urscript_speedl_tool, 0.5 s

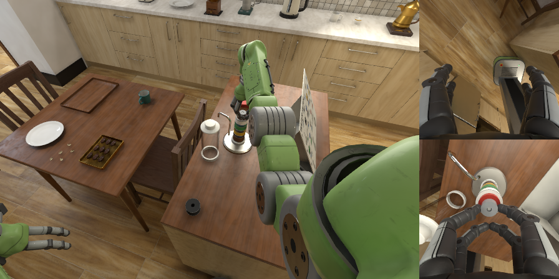R 143 594 632, 1 100 -7, 98 0 17, 25, tips 19 -20 148, 18 21 147, -18 7 143, -18 -7 143. L -451 597 115, 0 100 0, 88 0 47, 126, tips 18 74 147, 18 -74 147, -18 -74 147, -18 74 147. Base. Head -28 50. Camera 799, 0 77 64, 100 0 0

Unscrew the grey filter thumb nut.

speedl(in_tool([-0.001, 0.000, -0.001, 0.01, 0.00, 0.04]), a=5) # right
rq_move(184) # right
set_thumb([0.000, -0.021, 0.002]) # right
set_index([0.000, 0.023, 0.003]) # right
set_middle([0.000, 0.021, 0.003]) # right
set_ring([0.000, -0.023, 0.004]) # right
speedl(in_tool([0.000, 0.000, 0.000, 0.00, 0.00, 0.00]), a=5) # left
rq_move(0) # left
set_thumb([0.000, 0.000, 0.000]) # left
set_index([0.000, 0.000, 0.000]) # left
set_middle([0.000, 0.000, 0.000]) # left
set_ring([0.000, 0.000, 0.000]) # left
set_base([0.000, 0.000, 0.000])
set_head([0.00, 0.00])
